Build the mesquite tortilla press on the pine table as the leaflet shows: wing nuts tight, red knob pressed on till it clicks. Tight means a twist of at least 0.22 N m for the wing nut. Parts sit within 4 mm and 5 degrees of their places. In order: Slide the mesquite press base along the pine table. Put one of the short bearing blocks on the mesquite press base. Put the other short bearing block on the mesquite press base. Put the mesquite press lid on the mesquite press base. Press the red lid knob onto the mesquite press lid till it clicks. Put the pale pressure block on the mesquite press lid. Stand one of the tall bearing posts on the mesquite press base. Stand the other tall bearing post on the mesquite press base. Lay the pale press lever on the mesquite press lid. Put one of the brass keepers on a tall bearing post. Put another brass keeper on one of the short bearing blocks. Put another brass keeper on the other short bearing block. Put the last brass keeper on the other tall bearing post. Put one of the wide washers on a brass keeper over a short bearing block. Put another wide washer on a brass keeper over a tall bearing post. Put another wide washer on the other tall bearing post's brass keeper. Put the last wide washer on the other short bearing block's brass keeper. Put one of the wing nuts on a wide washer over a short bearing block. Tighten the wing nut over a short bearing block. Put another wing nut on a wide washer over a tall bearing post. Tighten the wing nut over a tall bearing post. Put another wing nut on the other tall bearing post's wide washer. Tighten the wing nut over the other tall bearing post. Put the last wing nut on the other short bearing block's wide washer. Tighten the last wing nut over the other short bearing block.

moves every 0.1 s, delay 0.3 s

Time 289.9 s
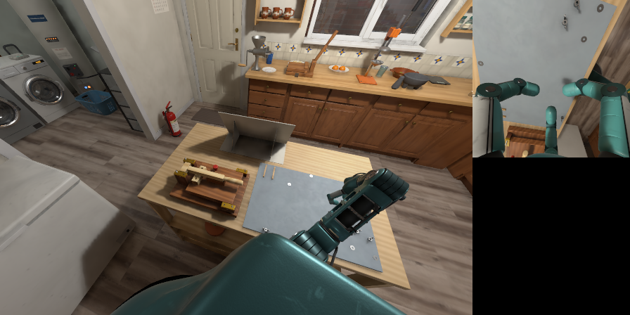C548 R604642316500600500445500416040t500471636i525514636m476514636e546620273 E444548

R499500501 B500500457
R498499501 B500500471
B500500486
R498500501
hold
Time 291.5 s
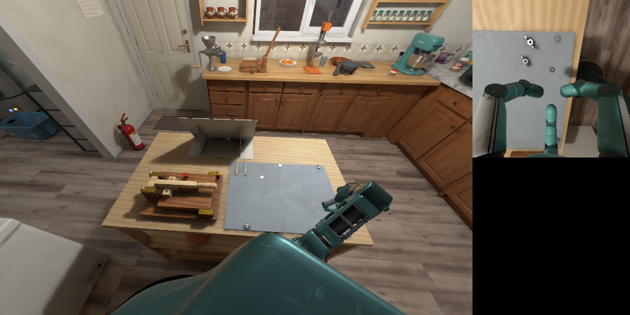C548 R604659316500600499447499415030t500478636i521512636m479512636e543626269 E444548

Rt500501500i499499500m501499500
Rt500497502i504502503m496502503
R500503500
R501516499
R501530499501501500500
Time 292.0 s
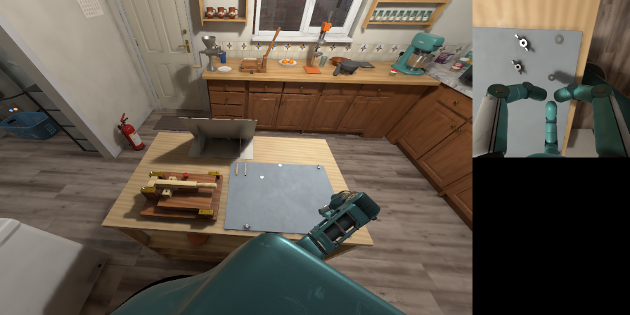C548 R604669315500600500448499415012t500484633i512507632m488507632e541628267 E444548

R501536499
R500534499
R500524500
R500515500
R500506500
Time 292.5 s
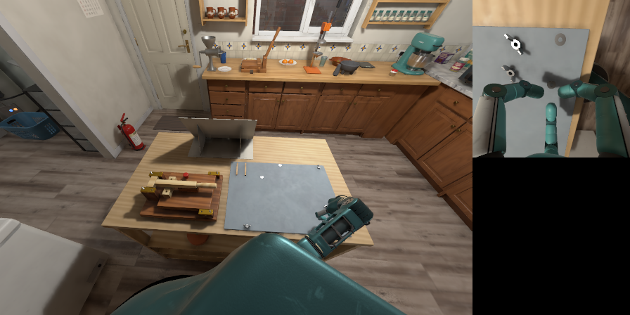C548 R604679315499600500447500415026t500478636i518510636m482510636e540630266 E444548

hold
hold
Rt500505500i496498500m504498500
hold
Rt500505500
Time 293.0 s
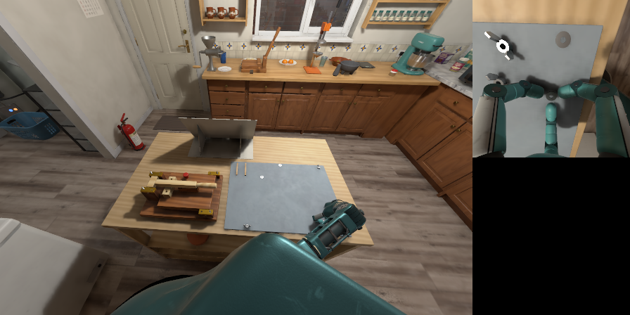C548 R605686315500600500447500415026t500478636i518510636m482511636e539630265 E444548

Rt500504501i496498501m504498501
Ri496498501m504498501
Rt500504500i496498500m504498500
Rt500504500i496497500m504497500
Rt500501498i498499498m502499498
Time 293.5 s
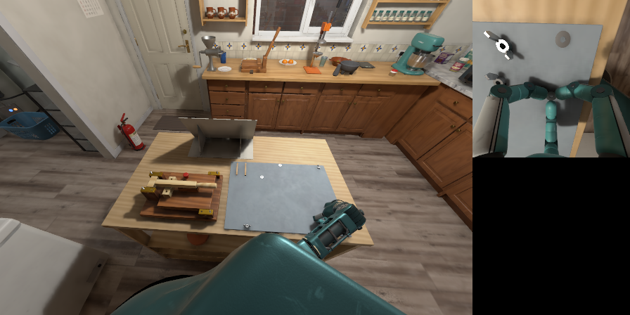C548 R605686315500600500447500415014t500485636i513508636m486508636e539631265 E444548

Rt500503497i495497496m505497496
hold
hold
Rt500503498
hold
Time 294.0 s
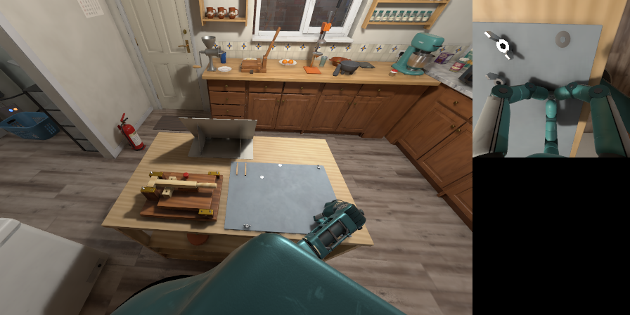C548 R605686315500600500447500415012t500486637i512507637m488507637e539631265 E444548

hold
R500499500
R500495500
R500488500
R500478500
R500471500
R500468500
R500474500
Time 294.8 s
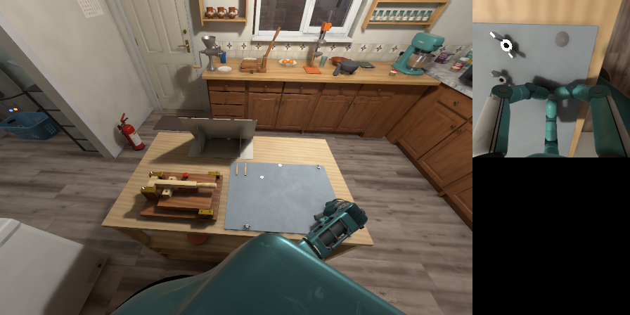C548 R604683315500600500447500415012t500486637i512507637m488507637e539631265 E444548

R501486500
hold
R500500500
hold
R492497505500498500500
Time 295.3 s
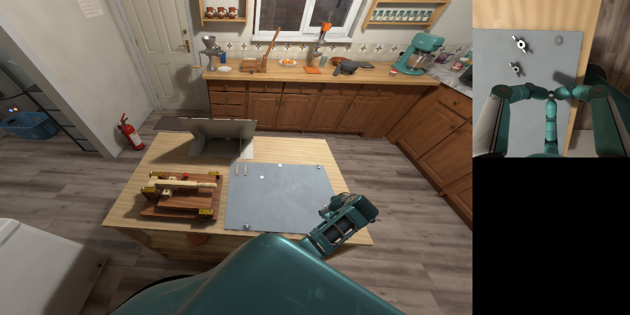C548 R605671315500600501447501415012t500486637i512507637m488507637e540629266 E444548

R478491513500495500500
R462488521500491500500
R449488527500488500500
R441492527500486500500
R438494525500485500500
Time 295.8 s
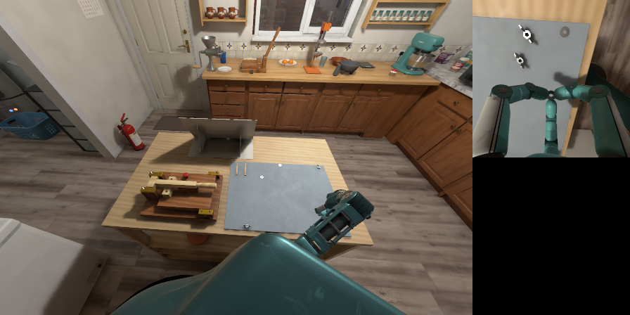C548 R599669319500600501451501413012t500486637i512507637m488507637e539630267 E444548

R437495521499485500500
R437495518499485501500
R436496515500485501500
R435497512500485501500
R434497507500484501500
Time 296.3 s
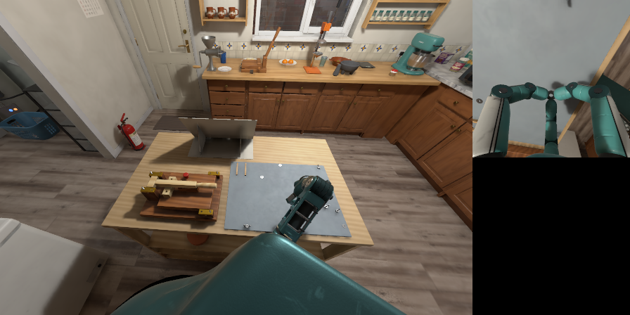C548 R568665331501600500475500403012t500486637i512507637m488507637e525637270 E444548

R434497504500483501500
R434498500500483501500
R434498497500483501500
R434498493499482501500
R435498490499482501500
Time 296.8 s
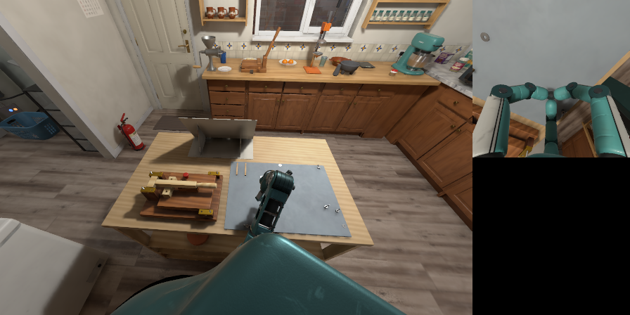C548 R534663335501600501503501400012t500486637i512507637m488507637e510642269 E444548

R436499487500481501500
R436499484500481501500
R437499480500480501500
R438499477500479501500
R444499477500480501500
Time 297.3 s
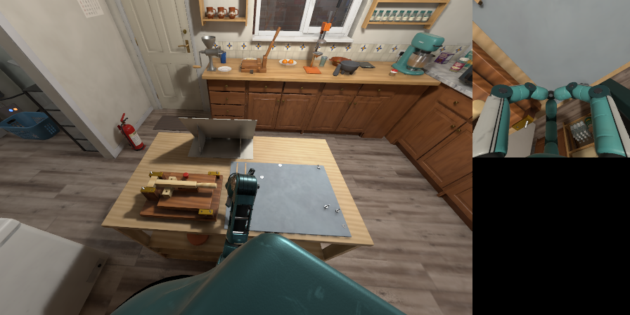C548 R500662330501600500536500407012t500485637i512507637m488507637e498646264 E444548

R453500479499483501500
R468500485499488501500
R485500494
hold
R501500501
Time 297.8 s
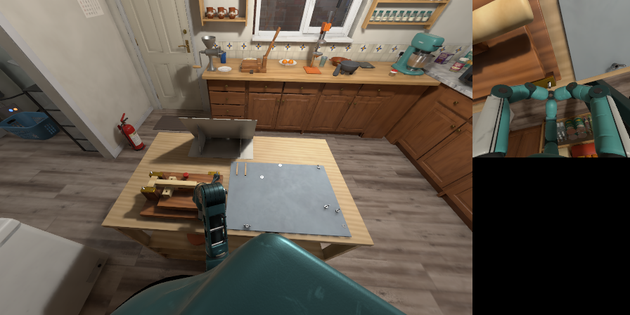C548 R472662319501600500564500423012t500485637i512507637m488507637e490648257 E444548

hold
hold
R506504504
R512507508
R510510507
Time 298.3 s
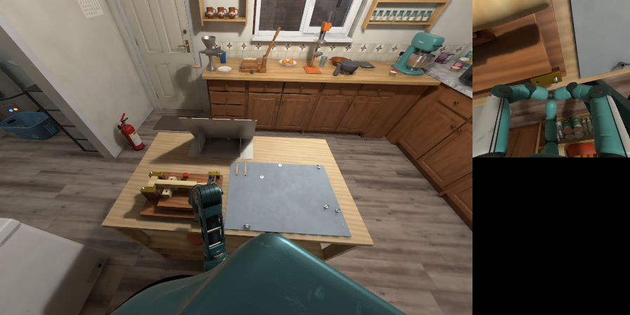C548 R470662318500600500566500425012t500485637i512507637m488507637e489648256 E444548

R504511503
R500511500
R500509500
R500505500
hold
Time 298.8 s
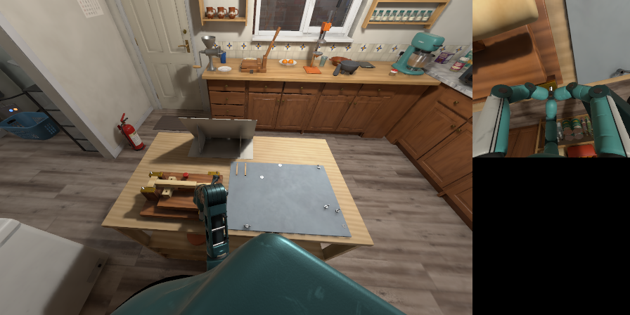C548 R473666320500600500566500425012t500485637i512507637m488507637e490648255 E444548

R500500500
hold
hold
R500503500
R500506500
R500507500
